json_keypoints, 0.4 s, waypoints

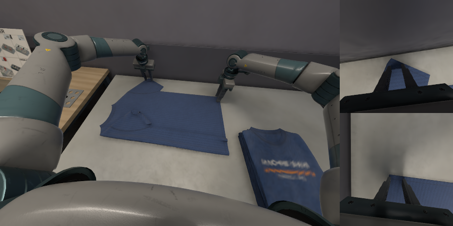R 688 -230 24, 0 0 -100, -100 1 0, 40. L 806 268 30, 25 0 -97, 0 -100 0, 36. Base. Camera 129 10 569, 58 8 -81, 14 -99 0
{"right": {"points": [688.6, -230.3, 143.7, 718.6, -230.0, 23.7, 658.4, -229.6, 23.8]}, "left": {"points": [775.2, 267.8, 146.2, 805.6, 240.1, 30.0, 805.8, 296.3, 30.3]}, "base": [0.0, 0.0, 0.000]}

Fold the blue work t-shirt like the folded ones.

{"right": {"points": [688.9, -230.7, 133.4, 718.9, -230.4, 13.4, 658.7, -230.1, 13.5]}, "left": {"points": [780.7, 272.2, 132.4, 811.9, 242.1, 16.4, 812.2, 303.3, 16.7]}, "base": [0.1, 0.0, 0.000]}
